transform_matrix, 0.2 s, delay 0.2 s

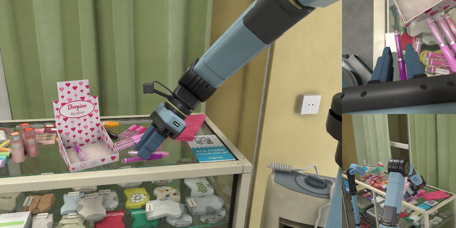R 273 656 1009, -50 40 -77, 62 79 0, 25. Camera -214 253 1324, 79 52 -33, 56 -83 3
matrix: -0.606 0.616 -0.503 0.273 0.471 0.788 0.397 0.656 0.641 0.003 -0.768 1.009; gripper: 0.025

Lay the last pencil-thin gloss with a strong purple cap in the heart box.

matrix: -0.606 0.616 -0.504 0.266 0.472 0.788 0.396 0.662 0.641 0.003 -0.768 0.999
